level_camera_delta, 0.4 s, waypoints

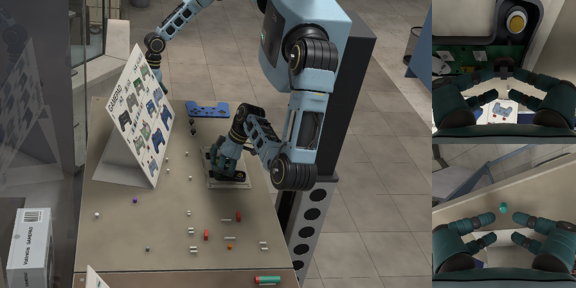R -126 1053 1687, -5 97 -24, 98 0 -21, 22, tips 19 -19 109, 19 19 109, -19 19 109, -19 -19 109. L 128 1038 1302, -34 94 -5, 13 -1 -99, 22, tips 19 19 109, 19 -20 109, -19 -16 107, -19 14 107. Base. Camera 1069, 7 58 81, 99 -12 0

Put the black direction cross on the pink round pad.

R500500499500500500501t500500500i500500500m500500500r500501501 L500502500500501499501t500501500i500499500m500499500r500500500 B500500500
